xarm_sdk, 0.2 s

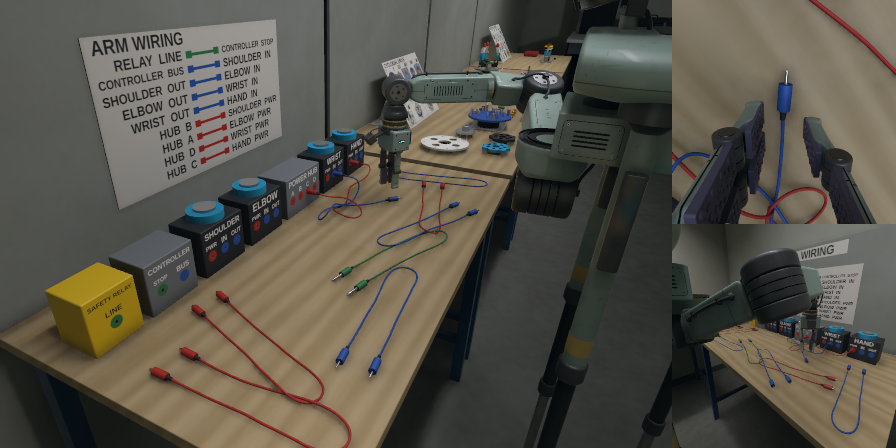R 619 -180 69, 0 0 -100, -78 62 0, 30. Base. Camera 203 954 547, 41 -79 -46, -89 -46 0
arm.set_servo_cartesian([619.3, -180.4, 68.8, 179.9, -0.2, -128.6])
arm.set_gripper_position(216)
base.move(0.0, 0.0, 0.0)

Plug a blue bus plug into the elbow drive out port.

arm.set_servo_cartesian([620.7, -179.8, 57.6, 179.8, -0.2, -128.5])
